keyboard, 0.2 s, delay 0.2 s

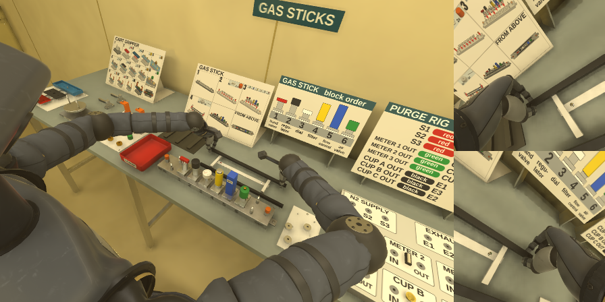R 276 655 567, 0 100 0, 54 0 84, 2, tips 15 34 125, 16 59 126, 6 44 74, -10 40 66, -21 39 59. L -18 656 755, 0 100 0, -53 0 -85, 2, tips 15 -34 125, 16 -58 126, 6 -44 73, -10 -40 66, -21 -39 59. Base. Camera 1520, 5 66 75, 100 -8 0

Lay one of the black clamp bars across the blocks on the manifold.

R> r12 x2 thumb 0 2 -1 index 0 -1 0 middle 0 0 -2 ring 0 0 -2 little 0 1 -1 L> r12 x2 thumb 0 -1 0 middle 0 0 -1 ring 0 0 -2 little 0 -1 -2
